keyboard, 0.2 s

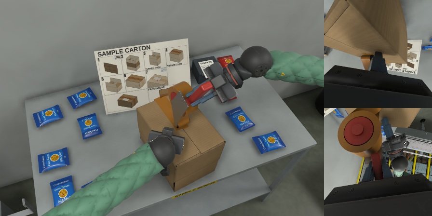R 103 677 548, -81 55 -21, 47 39 -79, 22. L 41 862 533, 18 69 70, -97 0 25, 0. Base. Camera 1110, 1 80 60, 100 -2 0

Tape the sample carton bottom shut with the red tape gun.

R> r1 x22
